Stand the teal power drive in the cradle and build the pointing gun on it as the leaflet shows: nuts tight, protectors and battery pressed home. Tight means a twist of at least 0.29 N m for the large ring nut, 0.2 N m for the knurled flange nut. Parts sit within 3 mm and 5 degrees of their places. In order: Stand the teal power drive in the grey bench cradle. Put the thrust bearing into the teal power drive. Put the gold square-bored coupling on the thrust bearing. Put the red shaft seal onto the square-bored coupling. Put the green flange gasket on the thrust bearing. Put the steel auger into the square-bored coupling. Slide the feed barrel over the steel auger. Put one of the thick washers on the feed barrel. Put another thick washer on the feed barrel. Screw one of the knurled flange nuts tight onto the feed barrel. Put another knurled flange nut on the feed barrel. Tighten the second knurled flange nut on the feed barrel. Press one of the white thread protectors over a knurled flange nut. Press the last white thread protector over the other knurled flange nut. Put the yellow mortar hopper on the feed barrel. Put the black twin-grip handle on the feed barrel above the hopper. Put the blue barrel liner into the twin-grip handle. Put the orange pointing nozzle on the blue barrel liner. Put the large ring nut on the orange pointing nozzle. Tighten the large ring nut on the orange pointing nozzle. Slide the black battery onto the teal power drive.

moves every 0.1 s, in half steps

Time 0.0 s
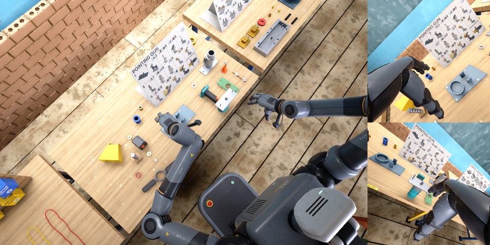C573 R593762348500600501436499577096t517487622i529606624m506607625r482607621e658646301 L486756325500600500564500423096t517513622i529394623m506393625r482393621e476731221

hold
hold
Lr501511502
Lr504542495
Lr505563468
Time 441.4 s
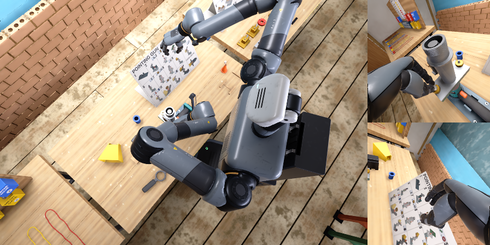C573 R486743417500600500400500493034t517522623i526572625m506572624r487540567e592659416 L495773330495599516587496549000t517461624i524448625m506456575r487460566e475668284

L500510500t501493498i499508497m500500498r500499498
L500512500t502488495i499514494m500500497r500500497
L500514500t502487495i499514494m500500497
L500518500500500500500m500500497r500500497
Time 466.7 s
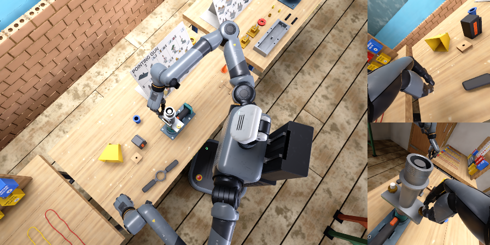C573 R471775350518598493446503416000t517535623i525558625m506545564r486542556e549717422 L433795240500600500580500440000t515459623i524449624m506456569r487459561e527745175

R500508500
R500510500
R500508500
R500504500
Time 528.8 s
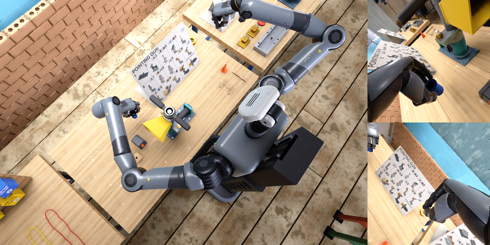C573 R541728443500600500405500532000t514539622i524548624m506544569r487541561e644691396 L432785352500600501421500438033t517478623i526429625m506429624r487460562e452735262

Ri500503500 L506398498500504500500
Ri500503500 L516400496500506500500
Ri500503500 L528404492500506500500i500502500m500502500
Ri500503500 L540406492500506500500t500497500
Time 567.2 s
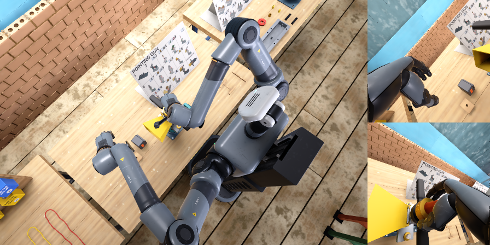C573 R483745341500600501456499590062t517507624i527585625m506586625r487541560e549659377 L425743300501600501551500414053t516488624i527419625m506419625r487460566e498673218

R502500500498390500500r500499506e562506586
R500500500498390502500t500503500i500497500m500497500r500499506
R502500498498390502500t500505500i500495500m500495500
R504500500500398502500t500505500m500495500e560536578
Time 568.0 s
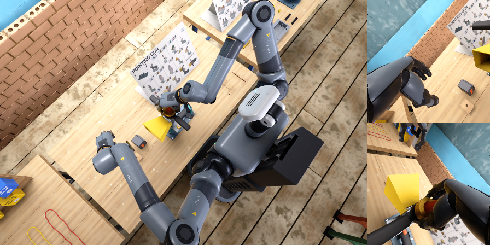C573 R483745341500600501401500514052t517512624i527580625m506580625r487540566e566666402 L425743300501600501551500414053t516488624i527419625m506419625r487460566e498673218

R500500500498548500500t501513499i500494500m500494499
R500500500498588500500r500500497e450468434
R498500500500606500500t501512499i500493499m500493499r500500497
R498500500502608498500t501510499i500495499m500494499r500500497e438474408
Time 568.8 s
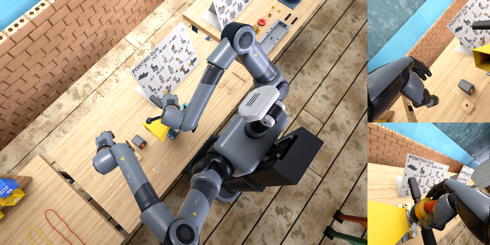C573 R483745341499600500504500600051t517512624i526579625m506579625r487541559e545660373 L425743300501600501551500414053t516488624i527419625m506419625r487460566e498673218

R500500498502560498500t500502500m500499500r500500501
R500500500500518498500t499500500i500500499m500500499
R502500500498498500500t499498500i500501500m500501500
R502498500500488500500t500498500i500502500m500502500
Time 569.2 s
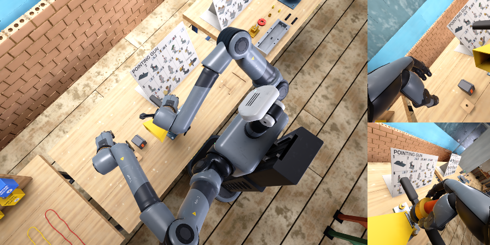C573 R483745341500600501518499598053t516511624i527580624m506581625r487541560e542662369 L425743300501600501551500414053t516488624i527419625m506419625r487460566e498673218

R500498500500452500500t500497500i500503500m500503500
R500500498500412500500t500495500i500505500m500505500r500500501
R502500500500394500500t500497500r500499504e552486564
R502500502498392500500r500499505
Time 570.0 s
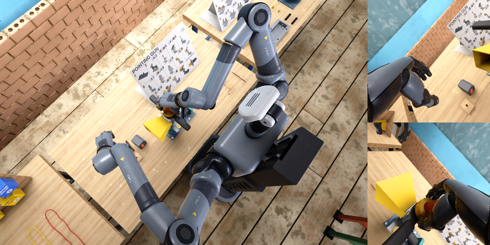C573 R483745341501600501404501529056t517510624i527582625m506582625r487540567e562664397 L425743300501600501551500414053t516488624i527419625m506419625r487460566e498673218

R500500500498438502500t500504500i500497500m500496500
R500502502t500502500m500498499
R500500498500500500500t500506500i500497500m500497499r500501498
R500500498500512500500t500511499i500494500m500495499r500500497
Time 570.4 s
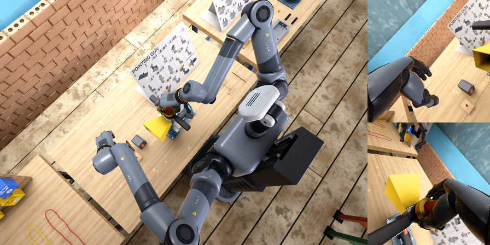C573 R483745341500600501401500514051t517513624i527580625m506580624r487540566e566667403 L425743300501600501551500414053t516488624i527419625m506419625r487460566e498673218

R500500500500550500500t501513499i500494500m500494499r500500497e474476462
R500500502500588500500t501514498i499493499m500492498r500500497
R498500502500606500500t501512499m500492499r500500497e440464414
R498500500502608500500t500510499i500494499m500494499r500500497
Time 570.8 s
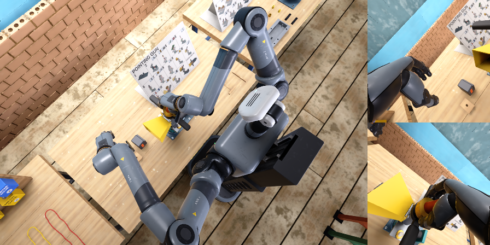C573 R483745341500600500430500571049t517513624i526578624m506579624r487540562e557661390 L425743300501600501551500414053t516488624i527419625m506419625r487460566e498673218

R500500502502608500500t501508500i500496500m500495500r500500497
R500500502500608500500t501506500i500497500m500496500r500500497e444498418
R500500502500608500500t501505500i500498500m500497500r500501498
R502500500502600498500t501504500m500498500
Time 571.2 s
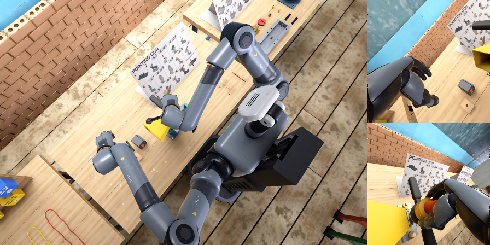C573 R483745341500600501504499600050t517512624i526579625m506579625r487541559e545660373 L425743300501600501551500414053t516488624i527419625m506419625r487460566e498673218

R502500500500560498500t500502500i500499500m500499500r500500501
R500500500500518500500t499500500i500501500m500500499
R502500500500498500500t500499500i500501500m500501500
R502500500500488500500t500498500i500502500m500502500
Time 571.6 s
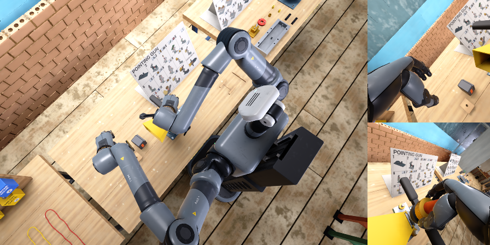C573 R483745341500600501519499598053t517511624i527580625m506581625r487541560e542662369 L425743300501600501551500414053t516488624i527419625m506419625r487460566e498673218

R500500498500450500500t500498500i500503500m500503500
R500500500500412500500t500495500i501505500m500505500r500500501e540482546
R502500502498396500500t500497500r500500504
R502500500498392500500i500503500r500500505e558496576
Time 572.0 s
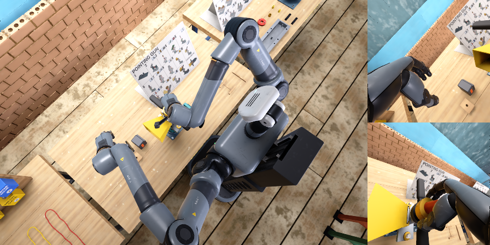C573 R483745341501600501456500590062t516507624i527585625m506585625r487540562e549660378 L425743300501600501551500414053t516488624i527419625m506419625r487460566e498673218

R502500500498392502500r500500505
R502500498500390502500e564520590
R502500500500390500500
R502500500498398500500r500500501e560536580
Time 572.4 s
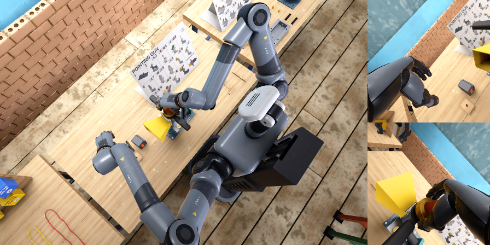C573 R483745341501600502404500529062t516507624i527586625m506586625r487541566e561664397 L425743300501600501551500414053t516488624i527419625m506419625r487460566e498673218

R502500502498438502500
R500500502498478502500
hold
hold
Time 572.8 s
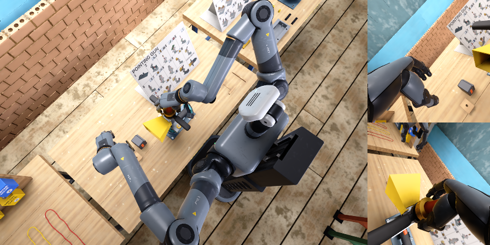C573 R483745341500600501401500511062t516507624i527586625m506586625r487540567e566667403 L425743300501600501551500414053t516488624i527419625m506419625r487460566e498673218

hold
hold
hold
hold
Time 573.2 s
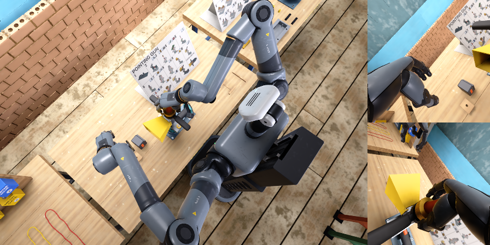C573 R483745341500600500401500511062t516507624i527586625m506586625r487540567e566667403 L426743300501600501551500414053t516488624i527419625m506419625r487460566e498673218

R500498500
hold
hold
hold
R500500500500504500500t500503500i500495500m500495500
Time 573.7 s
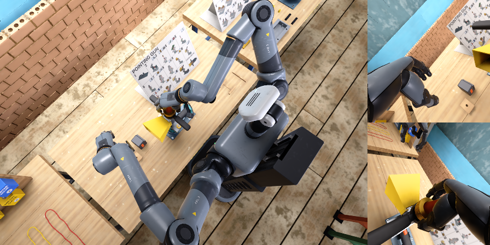C573 R483745341500600500401500511062t516507624i527586625m506586625r487540567e566667403 L425743300501600501551500414053t516488624i527419625m506419625r487460566e498673218

R500500500500510500500
R500500500500508500500t500503500i500495500m500495500
R500500500500512500500t500503500i500497500
R500500500500548500500t500503500
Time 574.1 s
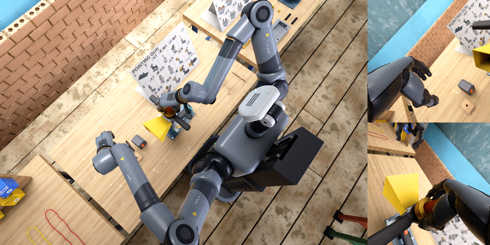C573 R483745341500600500402500518054t517510624i527580625m506580625r487540567e565666402 L425743300501600501551500414053t516488624i527419625m506419625r487460566e498673218

R500500500500588500500t500504500e450466432
R500500500502606500500t500501500m500498500
R500500498502608500500t501506500i500496500m500496499r500500498e438474408
R498500500502608500500t502512498i500494499m500494498r500500497
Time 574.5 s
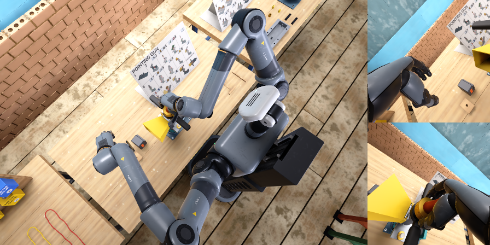C573 R483745341499600500439500579052t516512624i527580625m506580625r487541566e554660386 L425743300501600501551500414053t516488624i527419625m506419625r487460566e498673218

R500500502502610498500t501512498i499493499m500493498
R500500502500610498500t502514498i499492499m500493498r500500497e448508426
R500500502500602500500t501510500i500495500m500495500e462506430
R502498500502562500500t501503500i500499500m500499500r500500501
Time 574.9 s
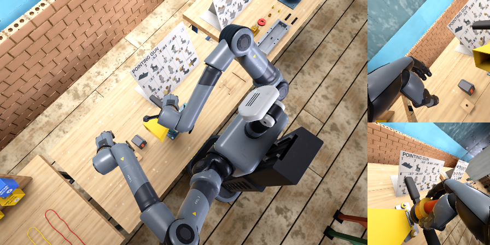C573 R483745341499600500514500599050t516512623i526578625m506578624r487541562e543661370 L425743300501600501551500414053t516488624i527419625m506419625r487460566e498673218

Rt501500500i500501500m500501500
R500500502500500500500t500498500i500501500m500501500
R500500502500488500500t500498500i500502500m500502500
R500500500500450500500t500498500i500503500m500503500e520486520
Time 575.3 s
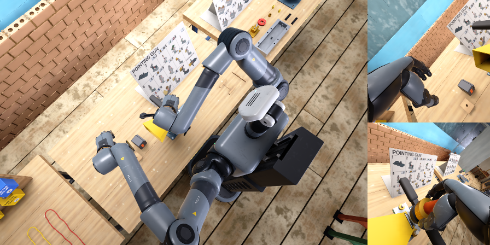C573 R483745342499600501519499598054t516510624i527580625m506580625r487541564e543661368 L425743300501600501551500414053t516488624i527419625m506419625r487460566e498673218

R500500498500412500500t500496500i501506500m500506500
R502498500500396500500t501497500r500500501
R502500502498392500500t501499500r500500502e556496576
R502500500498392500500
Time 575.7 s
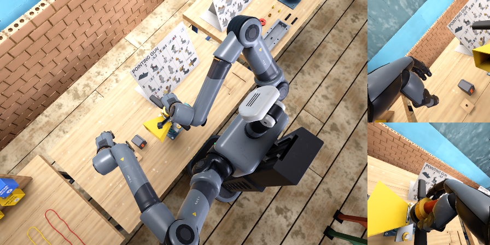C573 R483745341500600501449499586062t516507624i527586625m506585624r487540565e552659381 L426743300501600501551500414053t516488624i527419625m506419625r487460566e498673218

R502500498500390500500t500504500i500497500m500497500r500500502e564518590
R502500498500390500500t500506500i500495500m500495500
R502500500498400500500m500495500e560536580
R502500502498440502500t500501500i500499500m500499500
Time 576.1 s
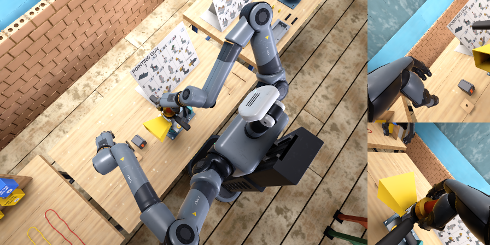C573 R483745341501600501403500523054t517511624i527582625m506581625r487540567e565664399 L425743300501600501551500414053t516488624i527419625m506419625r487460566e498673218

Rt500505500i500498500m500498500r500500499
R498500498500500500500t501510499i500496500m500496499r500500497
R498500498500512500500t501513499i500494500m500495499
R500500500498548500500r500500497
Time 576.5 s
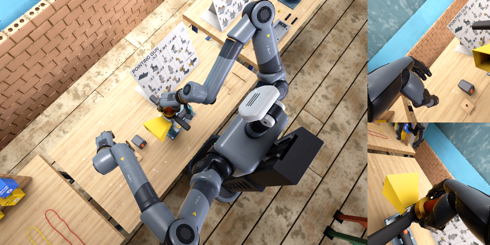C573 R483745341500600501402500518050t516514623i527581625m506580624r487541565e566665400 L425743300501600501551500414053t516488624i527419625m506419625r487460566e498673218

R498500500498588500500t502514498i499493499m500493499r500500497e450468432
R496500500500606500500t502512499r500500497
R496500498502610500500t502511499m500495499r500500497e436476406
R498498500502610500500t502509500i500495500m500497500r500500497
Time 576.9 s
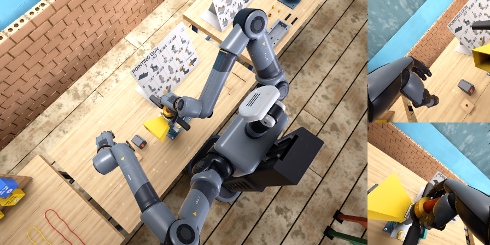C573 R483746341500600500439500579049t515514623i527580624m506578624r487541561e554659384 L426743300501600501551500414053t516488624i527419625m506419625r487460566e498673218

R498498500502610500500t503507500i500497500m500498500
R498500502500610500500t503505500i500498500m500499500r500501498e446510426
R498500500500602498500t502504500i500499500m500499500r500501499
R500500500502562498500t500501500r500500501
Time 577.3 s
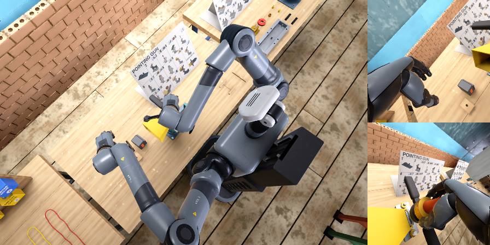C573 R483745341500600500514500599050t516513624i527580625m506579625r487541558e543661369 L425743300501600501551500414053t516488624i527419625m506419625r487460566e498673218

R500500500502520500500t499500500i500500499m500500499
R500500502500500500500t500499500i500501500m500501500
R500500502500488500500t500498500i500502500m500502500
R500500502500452500500t500498500i500503500m500503500
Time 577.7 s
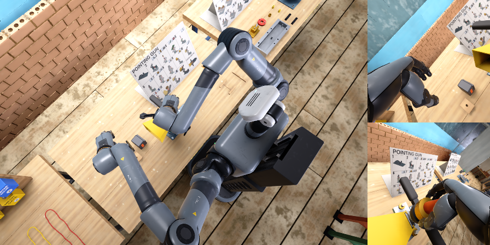C573 R483745341500600501519499598054t515511624i527581625m506580625r487541560e543661368 L426743300501600501551500414053t516488624i527419625m506419625r487460566e498673218

R500500500500414500500t500496500i500505500m500506500r500500501e538482544
R502500500500396500500t501497500i500504500r500499504
R502498500500392500500m500503500r500499505
R502500500498392500500r500500505e560506584
